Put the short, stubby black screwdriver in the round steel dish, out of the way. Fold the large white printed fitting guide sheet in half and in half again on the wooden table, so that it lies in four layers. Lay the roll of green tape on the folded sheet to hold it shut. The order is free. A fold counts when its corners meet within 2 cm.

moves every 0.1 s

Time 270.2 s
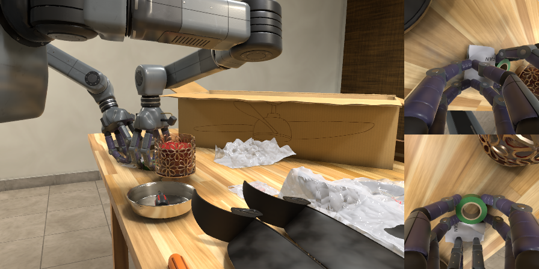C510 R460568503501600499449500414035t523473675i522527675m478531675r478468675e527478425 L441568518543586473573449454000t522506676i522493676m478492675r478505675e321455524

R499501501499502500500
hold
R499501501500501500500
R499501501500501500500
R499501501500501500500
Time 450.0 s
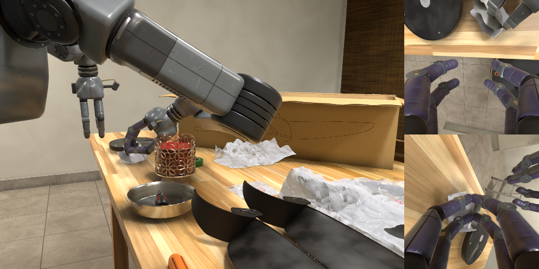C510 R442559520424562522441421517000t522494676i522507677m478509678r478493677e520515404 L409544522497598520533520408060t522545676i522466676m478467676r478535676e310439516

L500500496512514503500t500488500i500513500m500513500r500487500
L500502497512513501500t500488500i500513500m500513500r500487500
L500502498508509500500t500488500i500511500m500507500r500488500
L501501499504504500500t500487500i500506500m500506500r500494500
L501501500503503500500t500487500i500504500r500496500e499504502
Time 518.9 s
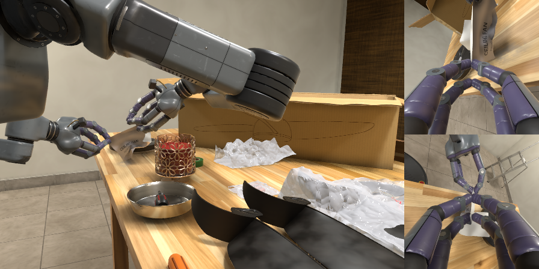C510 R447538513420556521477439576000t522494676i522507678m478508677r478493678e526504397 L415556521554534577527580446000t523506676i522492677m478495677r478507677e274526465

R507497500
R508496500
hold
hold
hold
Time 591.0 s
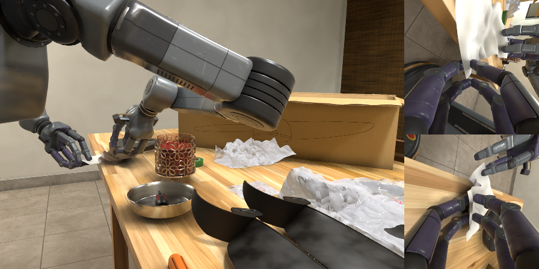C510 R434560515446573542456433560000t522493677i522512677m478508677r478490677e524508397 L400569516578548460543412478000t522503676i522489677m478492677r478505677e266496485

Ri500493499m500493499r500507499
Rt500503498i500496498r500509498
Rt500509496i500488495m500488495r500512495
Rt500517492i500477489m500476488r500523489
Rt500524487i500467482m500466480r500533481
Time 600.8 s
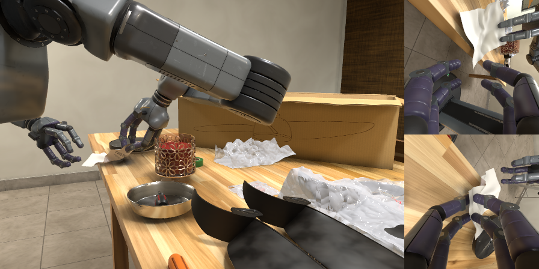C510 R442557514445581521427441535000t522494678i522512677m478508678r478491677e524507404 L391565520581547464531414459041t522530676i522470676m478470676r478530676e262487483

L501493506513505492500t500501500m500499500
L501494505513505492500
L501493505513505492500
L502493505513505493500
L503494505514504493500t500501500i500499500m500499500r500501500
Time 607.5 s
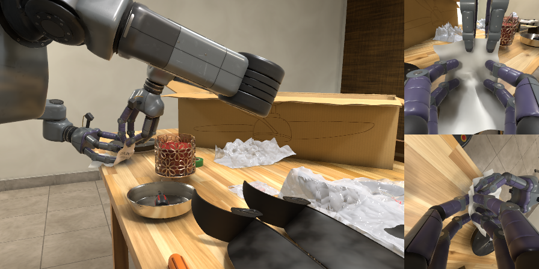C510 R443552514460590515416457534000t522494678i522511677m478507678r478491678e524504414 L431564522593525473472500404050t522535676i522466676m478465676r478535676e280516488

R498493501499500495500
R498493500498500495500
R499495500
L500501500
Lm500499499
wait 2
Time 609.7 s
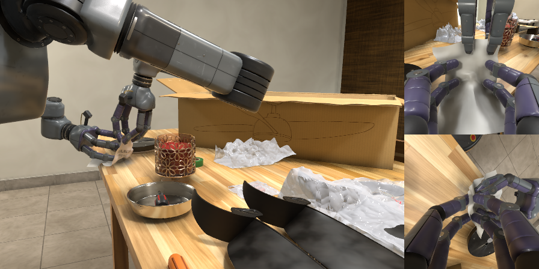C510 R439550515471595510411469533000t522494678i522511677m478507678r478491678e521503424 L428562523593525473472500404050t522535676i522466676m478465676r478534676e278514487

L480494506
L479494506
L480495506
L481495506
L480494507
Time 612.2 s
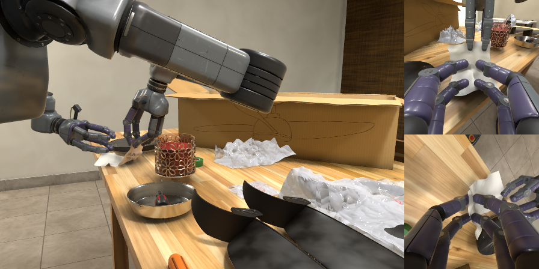C510 R448553513464593512414462533000t522494678i522511677m478507678r478491678e524503413 L419557526593525473472500404012t522516676i522484676m478486676r478514676e272508486

L500499500t500496500m500505500r500496500
Lt500495500i500505500m500505500r500495500
Lt500495500i500505500m500505500r500495500
Lt500495500i500505500m500505500r500495500
Lt500495500i500505500m500505500r500495500
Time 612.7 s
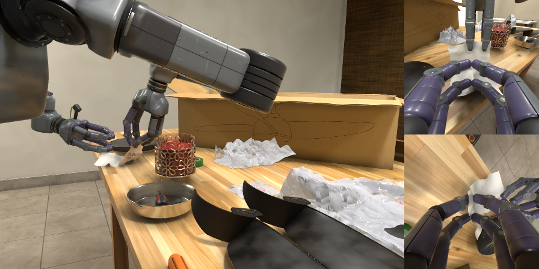C510 R448552513464593512414462533000t522494678i522511677m478507678r478491678e524503413 L419557526593525473472500404000t522508676i522491676m478492677r478509677e272507486

Lt500495500i500505500m500506500r500494500
Lt500494499i500506499m500506499r500493499
Lt500496499m500504498r500495498
Lt500490495i500515493m500516492r500485492
Lt500483491i500526487m500527486r500474486
Lt500477487i500533480m500534480r500467480
Li500533481r500467481
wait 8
L508501497
L516502494500500501500
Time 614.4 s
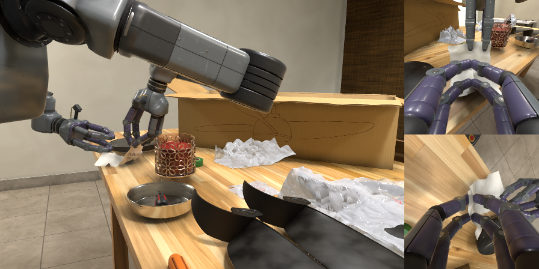C510 R448552513464593512414462533000t522494678i522511677m478507678r478491678e524503413 L420557525593525473472500404000t522505676i522492677m478494677r478507677e273508486

L520502493
L519502494
L519502494
L517502494501499501500
L511503496
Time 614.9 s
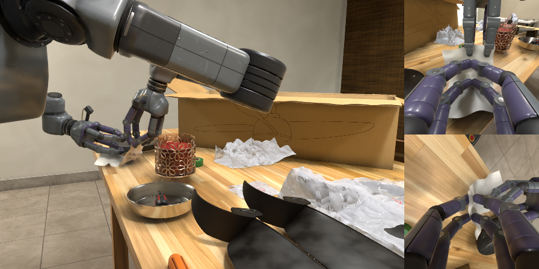C510 R448552513464593512414462533000t522494678i522511677m478507678r478491678e524503413 L431558522593526473472500404000t522505676i522492677m478494677r478507677e278513489

L505505498
L503505500
L502505499
L502505499
L502505499
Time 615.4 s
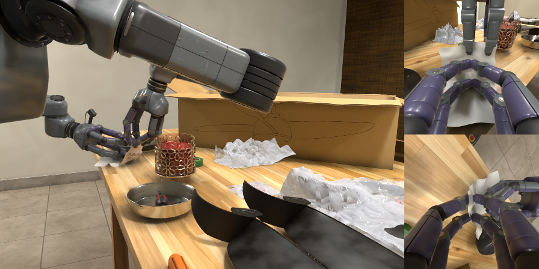C510 R448552513464593512414462533000t522494678i522511677m478507678r478491678e524503413 L433561521593527473472500404000t522505676i522492677m478494677r478507677e280515489

L502505499
L503506499
L503506499
L502505499
hold
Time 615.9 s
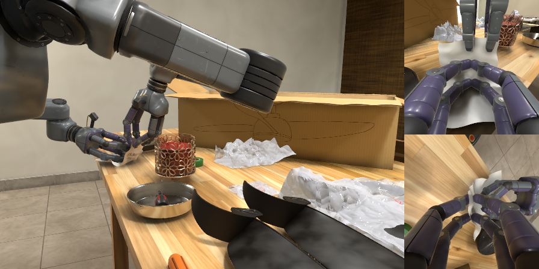C510 R448552513464593512414462533000t522494678i522511677m478507678r478491678e524503413 L435564521593527473472500404000t522505676i522492677m478494677r478507677e282517489

hold
L500500500
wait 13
R499500500 Lt500479489i500532482m500532481r500468482
R498500500500500499500 Lt500485492i500524487m500524487r500477487
R498499500 Lt500501498i500504496m500503496r500496496
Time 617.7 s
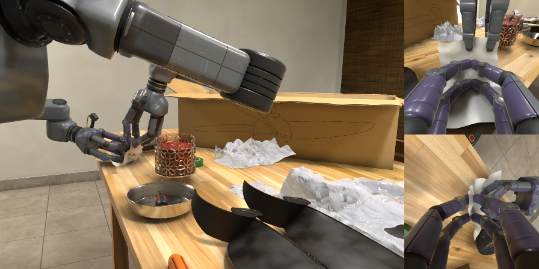C510 R447553513465593512413463533000t522494678i522511677m478507678r478491678e524503414 L435564521593527473472500404000t522505676i522492677m478494677r478507677e282517489

Lt500503500i500500499m500498499r500501499
R499499501 Lt500511500i500490499m500488499r500511499
R498499501500500499500 Lt500504500i500496500m500493500r500505500
R498500500 L500501501t500511500i500489500m500486500r500513500
R498500500 Lt500504500i500496500m500495500r500507501
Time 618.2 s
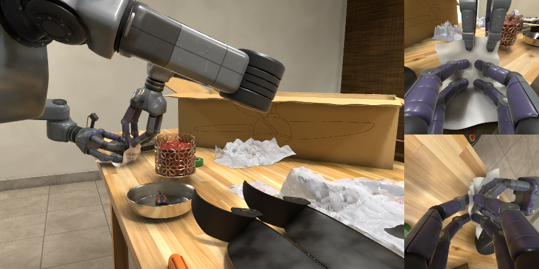C510 R447552513466593512413464533000t522494678i522511677m478507678r478491678e524503415 L435564521593527473472500404009t522514676i522486676m478484676r478514675e282517489

R498499500499500499500 L501500500t500510500i500490500m500491500r500515500
L501500500500500499500t500504500i500495500m500497500r500510500
R498499501 L500500500t500508500i500491500m500493500r500514500
R498499501 Lt500504500i500495500m500496500
R498499501 Lt500507500i500493500m500493500
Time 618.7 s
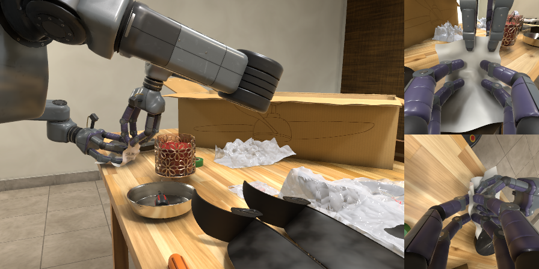C510 R446552513466594511413465533000t522494678i522511677m478507678r478491678e524503416 L435564521593526473472500404032t522526676i522475676m478475676r478532676e282518488

R499499500500500499500 Lr500500501
R499499500 Lt500506500i500494500m500494500r500499500
R498499501 Lt500504500i500495500m500495500r500500501
L501500500t500505500i500494500m500494500r500503500
hold
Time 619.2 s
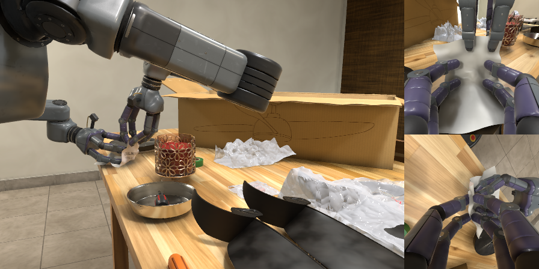C510 R445551513467594511412465533000t522494678i522511677m478507678r478491678e523503417 L435564521593526473472500404047t522533676i522467676m478467676r478533676e282518489

Lt500505500i500494500m500494500r500505500
L500500500i500496500m500496500
Lt500506500i500494500m500494500r500508500
Lt500504500i500497500m500496500
L500500500499500499500t500506500i500494500m500494500r500510499
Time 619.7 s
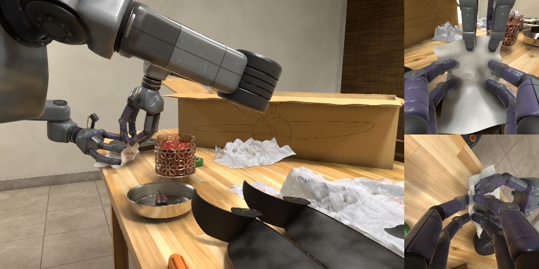C510 R445551513467594511412465533000t522494678i522511677m478507678r478491678e523503417 L435565521593526473472500404061t522540676i522460676m478460676r478540676e282518489

Lt500503500i500496500r500508499
L500501500t500506500i500494500m500493500r500511499
Lr500509500
hold
L500500501r500500501
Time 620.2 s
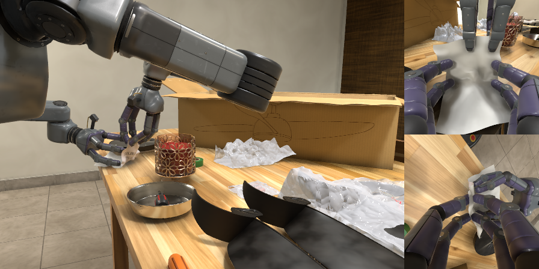C510 R445551513467594511412465533000t522494678i522511677m478507678r478491678e523503417 L435565521593525473472500404074t522547676i522454676m478454676r478553675e282519488

Lr500496500
Lr500495500
Lm500498501r500496500
Lr500497500
L499498500t500499500i500502500m500502500
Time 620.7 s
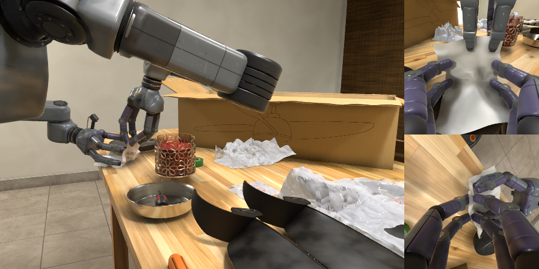C510 R445551513467594511412465533000t522494678i522511677m478507678r478491678e523503417 L435565521593525473472500404074t522547676i522454676m478453676r478548676e282519488

L498495501t500495500i500507500m500508499r500494500
L497493501t500499500i500502500m500502499r500498500
L496491501t500493499i500509499m500508499r500491499
L495493501t500497500i500501500m500501500r500497500e495492502
L493496503t500495500i500506500m500507500r500494500
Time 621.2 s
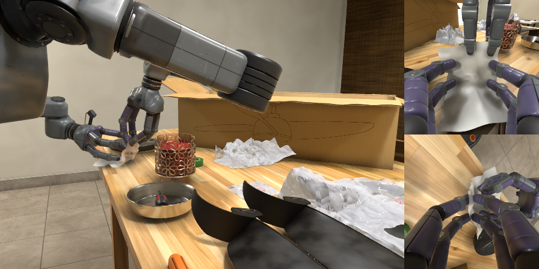C510 R445551513467594511412465533000t522494678i522511677m478507678r478491678e523503417 L433561522593525473472500404061t522541676i522461675m478460675r478541675e280516489

L491498504t500490499i500514498m500514498r500487498
L490498503t500498500i500503500m500503500r500497500
L491498503501500501500t500492499i500511499m500510499r500489499
L491498504t500501501i500495502m500496502r500502502
L491498504t500499501i500501501m500501501r500499501
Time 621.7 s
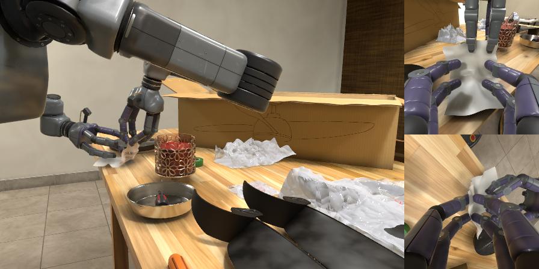C510 R445551513467594511412465533000t522494678i522511677m478507678r478491678e523503417 L427560524593526474473500404046t522534676i522469676m478468675r478532675e277513488

L490499503t500494499i500507499m500508499r500492499
L491498504t500499500i500501500m500501500r500499500
L491498504t500492499i500511498m500510498r500489498
L491499503500501501500t500499501i500500501m500500501r500499501
L491499504t500496501m500501501
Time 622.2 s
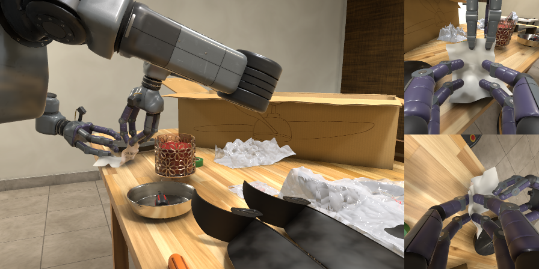C510 R445551513467594511412465533000t522494678i522511677m478507678r478491678e523503417 L422559526592527473472500404034t522528676i522475675m478474675r478526675e275510487

L493500504500500500500t500496499i500505499m500505499r500495499
L495503501t500498500i500499500m500500501r500500501
L498505500t500497499i500505499m500504499r500495499
L499506500t500500501i500497501m500498501r500502501
L499507500t500499500i500501500m500502500r500498500
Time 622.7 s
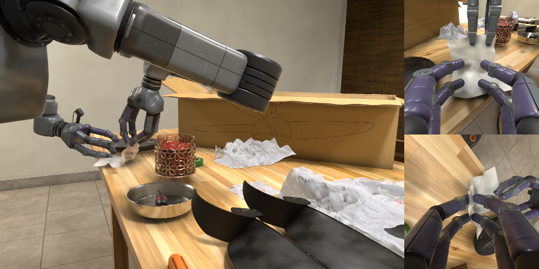C510 R445551513467594511412465533000t522494678i522511677m478507678r478491678e523503417 L420561527593527473472500404030t522525676i522476675m478476675r478524675e274510486

L498507500i500498501m500499501r500502501
L498506500t500499500r500501500
L498506501
L499505501r500501500
hold
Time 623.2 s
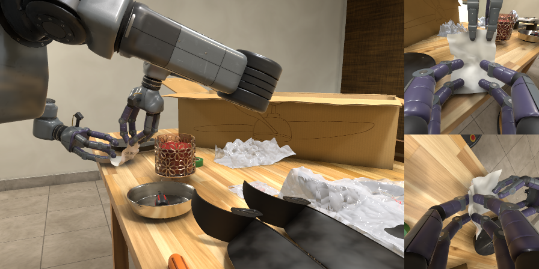C510 R445551513467594511412465533000t522494678i522511677m478507678r478491678e523503417 L419564527593526473472500404030t522524676i522475676m478476676r478525676e275512486

hold
hold
L499501499
R499500500500500499500 L499502498
R496499501499500497500
R493498502499499495500
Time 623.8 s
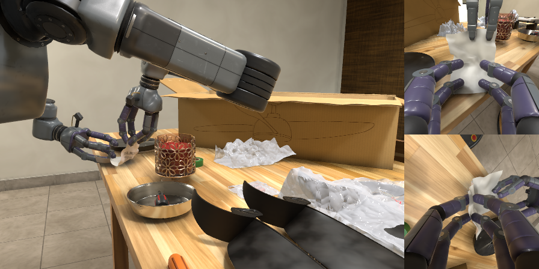C510 R444551514470595511411468533000t522494678i522511677m478507678r478491678e523503419 L419565527593526473472500404030t522524676i522475676m478475676r478524676e275512485

R492498503498499495500
R491498503498500495500
R491499502498500494500
R491498502498499494500
R491498503499499494500 Lr500501501
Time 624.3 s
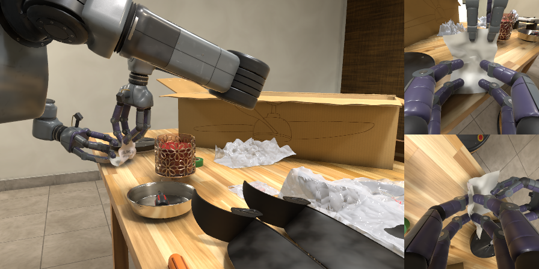C510 R439550515480598507408479533000t522494678i522511677m478507678r478491678e519502428 L419565527593526473472500404030t522524676i522475676m478475676r478524676e275512485

R491499503499500495500
R491499503498500495500 Lm500501499
R491501503498499494500
R491501502498498494500
R491501502498499495500
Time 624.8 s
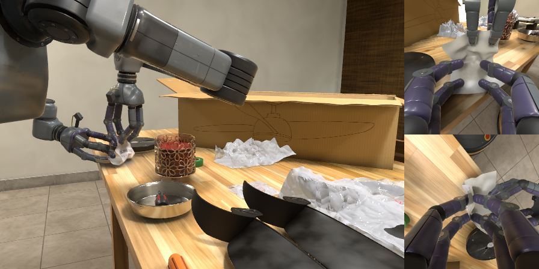C510 R435550516490599504406489532000t522494678i522511677m478507678r478490678e515502438 L419565527593526473472500404030t522524676i522475676m478476675r478524676e275512485

R491501503498499495500
R491502503498499494500
R491502503499499494500
R491502502499499495500
R495501501499499497500 Lm500500501
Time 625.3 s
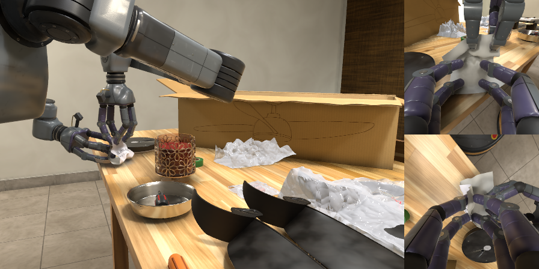C510 R430551518500600500405500531000t522494678i522511677m478507678r478490678e509501446 L419565527593526473472500404030t522524676i522475676m478476675r478524676e275512485

hold
hold
L497496500
L494492501t500503500i500497500m500496500r500505500
L489492504
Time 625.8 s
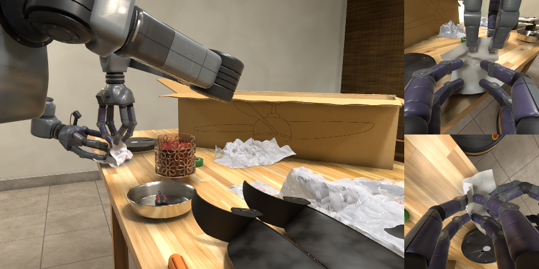C510 R430551518500600500405500530000t522494678i522511677m478507678r478490678e508501447 L417563527593527473472500404033t522526676i522474676m478474676r478527676e273510485

L484495505t500504500i500497500
L481497506t500504500i500496500m500496500r500503500
L481498506t500504500i500496500m500496500r500503500
R497502501500500499500 L481498506t500505500i500495500m500495500r500504500e493488499
R495504501499500498500 L482498505
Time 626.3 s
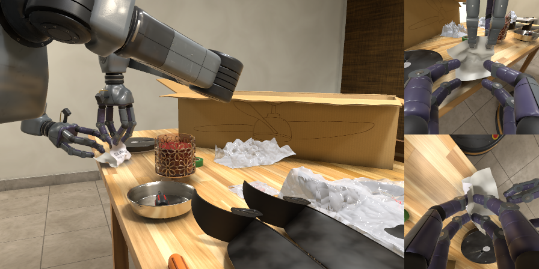C510 R429552518501600500405501530000t522494678i522511677m478507678r478490678e508501448 L407561530593527473472500404045t522532676i522468676m478468676r478532676e269504484

R494504501499500498500 L482497506t500505500i500495500m500495500r500505500
R494504502500500498500 L481498506
R494504502500500498500 L481498506t500506500i500494500m500494500r500506500
R494504501499500498500 L483497506
R494505501499500497500 L490498503
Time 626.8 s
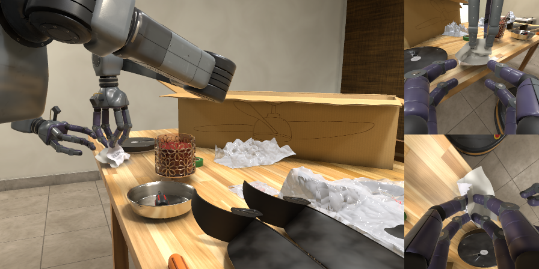C510 R426554518505600498405505531000t522494678i522511677m478507678r478490678e504501451 L397560533593527473472500404059t522539676i522462676m478461676r478538676e265499482

R494505501 L497500501
R494504502500500498500
R495504502499500498500
hold
R499501500
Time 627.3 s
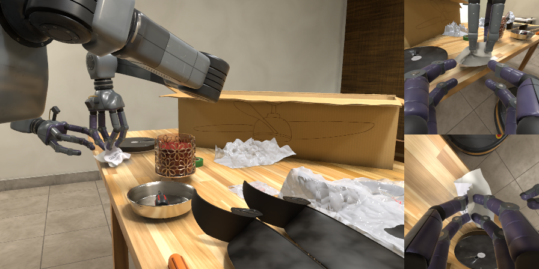C510 R424556519508600497405508530000t522494678i522511677m478507678r478490678e501501455 L397560534593526473472500404060t522540676i522461676m478461676r478539676e265498482

hold
hold
hold
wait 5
R503501499
R506501499500501499500
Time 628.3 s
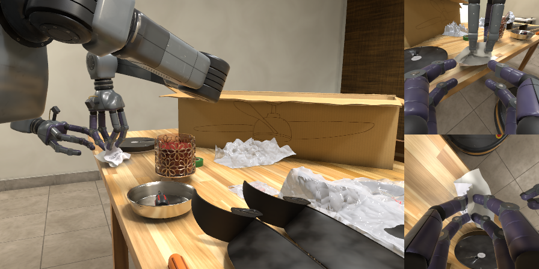C510 R424556519508600497405508530000t522494678i522511677m478507678r478490678e501501454 L397560534593526473472500404060t522540676i522461676m478461676r478539676e265498482

R507501499
R506501499500501499500
R506501499
R506501499500501500500
R506501500500502500500
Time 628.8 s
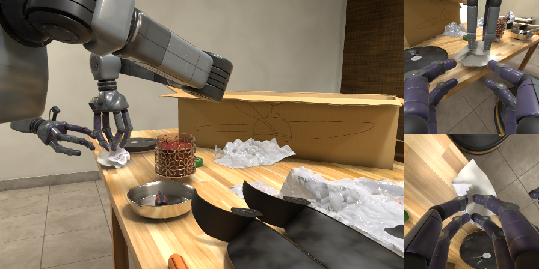C510 R428557519509600497406509532000t522494678i522511677m478507678r478490678e503501453 L397560534593526473472500404060t522540676i522461676m478461676r478539676e265498482

R506501500t500525486i500467482m500465480
Rt500515491i500477488m500477487r500523487
R500499500t500495496i500499496m500501495r500500495
R500495500500500501500t500482498i500514499m500518498r500485498
R502490499501500502500t500479499i500518500m500522499r500482499
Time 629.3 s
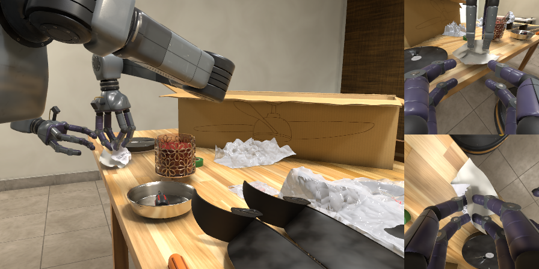C510 R429556519509600497406509533004t522488675i522511674m478510674r478488674e504501452 L397560534593526473472500404060t522540676i522461676m478461676r478539676e265498482

R503488499501500503500i500518502m500521502r500482502
R503487499501500503500t500494501i500508501m500509501r500492501
R503487499501500503500i500502500m500502500
R502488499501500503500t500501500m500499500r500501500
R502488499501500503500
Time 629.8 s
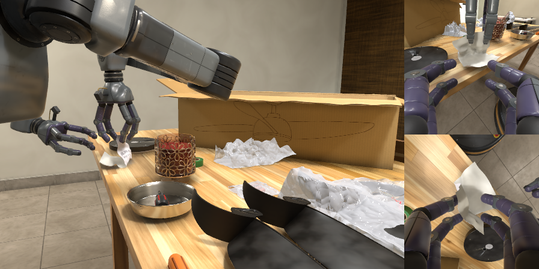C510 R430549518503600500406503534036t522472676i522527676m478528676r478472676e507500449 L397560534593526473472500404060t522540676i522461676m478461676r478539676e265498482

R503489499501500503500
R502493499
hold
hold
R500497502500499500500t500498500i500502500m500502500r500498500 L503498504500504501500t500501500i500498500m500498500r500502500
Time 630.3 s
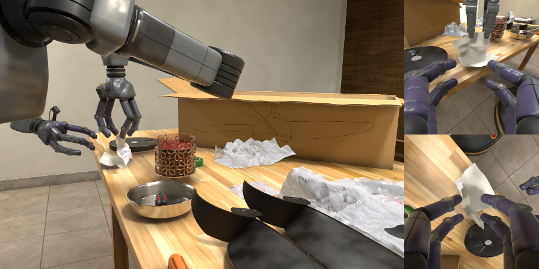C510 R431546518500600500406500534035t522473676i522527676m478528676r478473676e508499448 L397560534593526473472500404060t522540676i522461676m478461676r478539676e265498482

R500494503500498500500t500495500i500504500m500504500r500495500 L507496508500507501500t500504500i500496500m500496500r500504500
R499493504500498500500t500494500i500506500m500506500r500494500 L509496510501508502500t500505500i500494500m500494500r500506500
R499493503500498500500t500496500i500504500m500504500r500496500 L509496510501509502500t500503500i500496500m500496500r500504500
R499492502500498500500t500495500i500506500m500506500r500494500 L509495510501509502500t500505500i500494500m500494500r500506500
R500493503500498500500m500504500 L509496509501508502500i500496500m500496500r500504500
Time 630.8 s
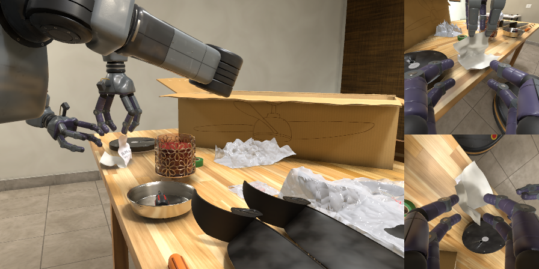C510 R431543520500600501405500530048t522466676i522533676m478533676r478467676e508497450 L401558538586530459457500410070t522544676i522455676m478455676r478545676e274507488

R500493503500498500500t500494500i500506500m500506500r500493500 L508496509501508502500t500506500i500494500m500494500r500506500
R500494504500497500500t500497500r500496500 L508495510501508502500m500497500r500503500
R500496507500497500500t500496500i500504500m500504500r500496500 L509495510501508501500t500506500i500494500m500494500r500506500
R500498510500496500500t500496500i500504500m500504500r500496500 L509496509501509501500t500504500i500496500m500496500r500504500
R499499511500495500500 L509496509501509502500t500506500i500494500m500494500r500506500
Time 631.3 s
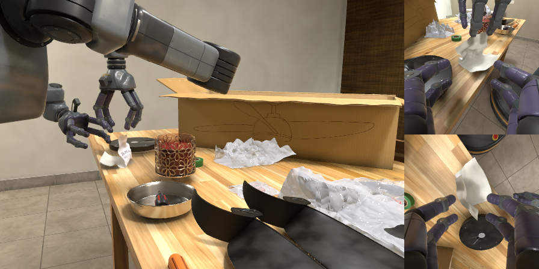C510 R431540523500600500403500524061t522460676i522540676m478540676r478460676e506496452 L405555543578532446443500418086t522553676i522448676m478448676r478552676e286513497

R500499512500495500500t500497500i500503500m500503500r500497500 L509496509501508502500t500503500i500496500
R500499512500496500500r500498500 L508496509501508502500t500505500i500494500m500494500r500506500
R500499511500496500500t500497500i500503500m500503500r500497500 L508495509501508502500i500496500
R500499511500496500500t500498500 L509496509502508502500t500506500i500494500m500494500r500506500
R500499510501496500500 L509496509502509501500t500504500i500496499
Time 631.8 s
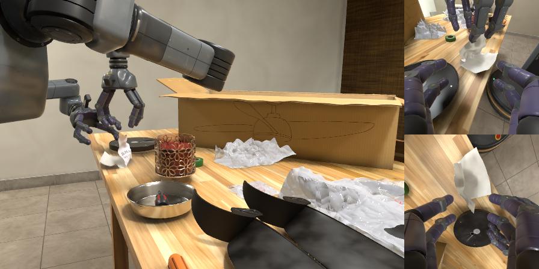C510 R430540530500600500401500516069t522456676i522544676m478544676r478456676e503494456 L409553548567536435431499428099t522559676i522441676m478441676r478559676e300515505

R500499506501497500500 L509495509501509501500t500506500i500494499m500494499r500506499
L508496508501508501500i500496500
L505498505
L502498501501501501500m500499500r500501500
hold
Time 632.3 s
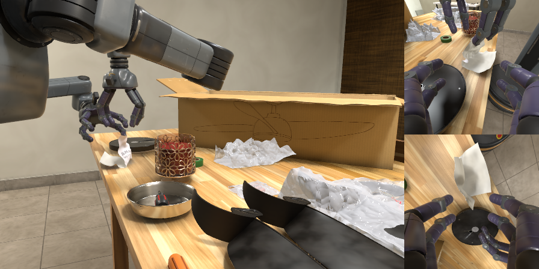C510 R431539531500600500401500513069t522456676i522544676m478544676r478456676e503494456 L412552551559538429423499436111t522565676i522435676m478435676r478565676e311514511

hold
R506500498500499500500t500503500i500498500m500498500r500503500 L500502494500494499500t500496500i500504500m500504500r500496500
R512501495500497500500t500504499i500494499m500494499r500506499 L501503487499489498500t500495500i500505500m500506500r500494500
R513501493500496500500t500503500i500497500m500497500r500503500 L499502484499487498500t500488501i500515501m500516501r500484501e463501481
R512500492500496500500t500503500i500495500m500495500r500505500 L499502484499487497500t500495500i500506500m500506500r500494500e463498481
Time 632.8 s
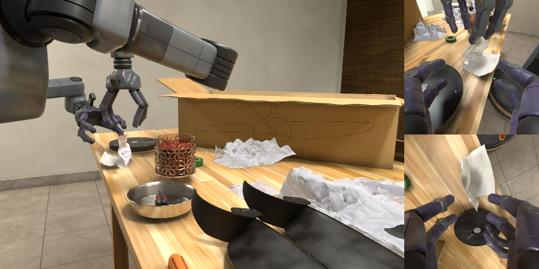C510 R434540530500600501400500510062t522459675i522540675m478540675r478460675e506494453 L413553547568537437432500427099t522559676i522441676m478442676r478558676e300515505

R513501493500496500500t500510499i500486498m500486498r500514498 L500503485499487497500t500493500i500504500m500505500r500495500e466499479
R514502494500496500500t500504500i500496500m500496500r500505500 L501503485499486498500t500495500i500504500m500505500r500496500e468498479
R513501494499496500500t500504501i500496501m500496501r500504501 L500502484499487497500t500494500i500504500m500505500r500495500e469494479
R512501493499496500500t500502500i500498500m500498500r500502500 L500502484499487497500t500493500i500508500m500505500r500495500
R513501493500496500500t500509498i500486497m500486497r500514497 L500502485498487498500t500496500i500505500m500505500r500495500
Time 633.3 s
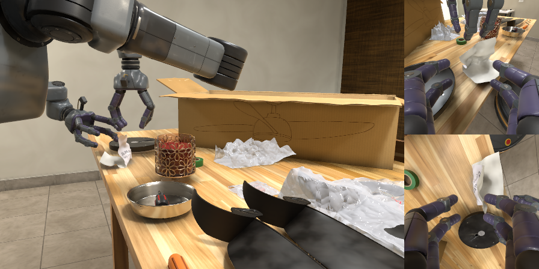C510 R442540526500600500400500502049t522466676i522533676m478533676r478467676e511494448 L414554539584532456453502412081t522549676i522449676m478451676r478550676e283512494

R513501493500496500500t500505500i500495500m500495500r500505500 L500503484498487498500t500495500i500508500m500505500r500492500
R513501494500497500500t500503501i500498501m500498501r500502501 L501503484499487497500t500495500i500505500m500505500r500495500
R513501494500497500500t500502501i500500502m500500502r500500502 L501503484499487497500t500491500i500508500m500508500r500492500
R513500493500496500500t500504501i500498501m500498501 L501503485499487497500t500495500m500505500r500495500
R512501494500496500500t500505500i500496500m500496500r500504500 L501503484499487498500t500492500i500509500m500508500r500491500
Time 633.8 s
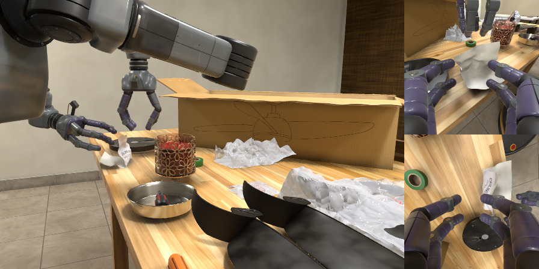C510 R449541522500600501400500494034t522473676i522526676m478526676r478474676e516493441 L415555531593528478476501403061t522539676i522459676m478459676r478541676e270505484

R508504496500498499500t500505500i500496500m500496500r500504500 L501503484499487498500i500506500r500495500
R502506499t500504498i500494498m500494498r500507498 L501502484500487497500t500491500i500509500m500509500r500491500
R500508500500500499500t500510497i500485495m500485495r500516495 L501503484500487497500m500510500r500494500
R500508500500500499500t500504500i500496500m500496500r500504500 L502504486499488498500t500494500i500506500m500505500r500494500
R500508500500500498500i500499502m500499502r500501502 L503505491499493499500t500496500i500505500m500505500r500495500
